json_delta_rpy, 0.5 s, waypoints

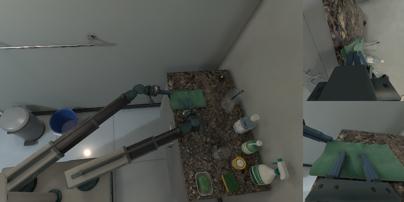R 481 -829 896, 92 0 -39, 1 -100 0, 47. L 537 -734 906, 0 -94 -35, 0 -35 94, 3. Camera -75 -443 2075, 43 -12 -90, -12 -99 7

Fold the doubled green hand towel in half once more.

{"right": {"position": {"x": 0.1, "y": -16.1, "z": 0.0}, "rotation": {"roll": -0.2, "pitch": 0.4, "yaw": -0.1}}, "left": {"position": {"x": 0.1, "y": -16.1, "z": 2.0}, "rotation": {"roll": 0.9, "pitch": 0.2, "yaw": 0.0}, "grip": 0.00}}
